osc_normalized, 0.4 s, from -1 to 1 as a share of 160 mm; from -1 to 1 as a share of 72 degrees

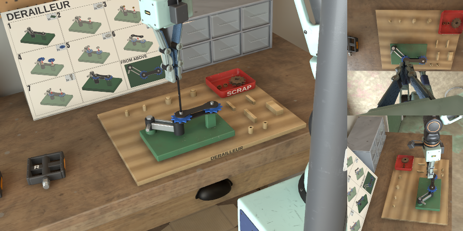R 454 121 1074, 0 0 -100, 27 -96 0, 3. Base. Camera -425 452 1555, 79 -29 -53, -40 -91 -9

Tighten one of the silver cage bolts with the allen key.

[0.000, -0.042, -0.001, -0.002, 0.001, -0.353, 1.00, 0.000, 0.000, 0.000]
